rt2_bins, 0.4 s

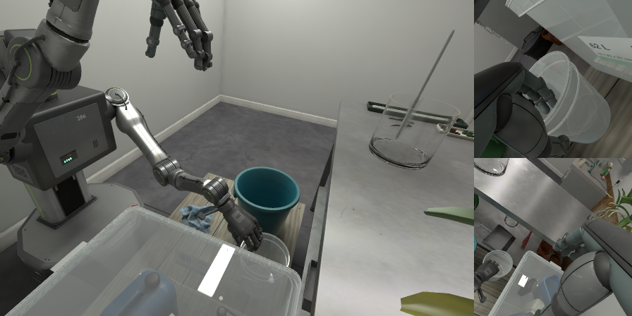R 703 -94 842, 0 0 -100, 100 0 0, 114, tips 18 -13 147, 25 124 148, 5 125 149, -15 125 145, -33 123 122. L 879 25 171, 20 14 -97, -93 35 -14, 46, tips 18 -24 148, 25 -87 150, 5 -88 149, -15 -88 145, -33 -91 130. Camera 1016 -545 950, -28 79 -55, 92 38 8

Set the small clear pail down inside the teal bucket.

0 128 128 128 128 128 128 0 128 128 128 128 128 128 128 128 128 128 128 128 128 128 128 128 128 128 128 128 128 176 128 124 128 128 133 128 128 132 128 128 132 128 128 132 128
